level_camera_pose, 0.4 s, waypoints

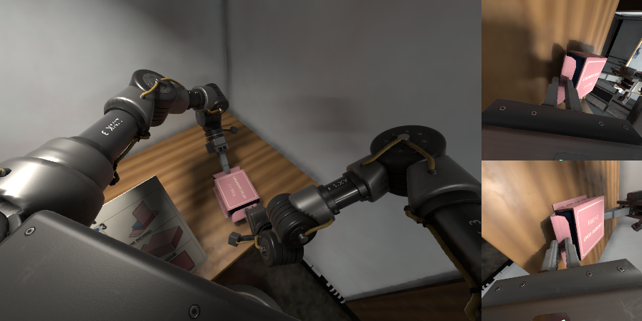R 25 588 261, -30 69 66, -28 -72 63, 14. L -54 589 444, 31 69 -66, 29 -72 -63, 14. Base. Head 20 50. Camera 628, 0 77 64, 100 0 0
R506647315470569566472428563014 L486647361531569434529428437014 B500500500 E500500

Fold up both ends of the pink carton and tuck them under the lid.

R506647316470567567472426562014 L487647360531567433528426439014
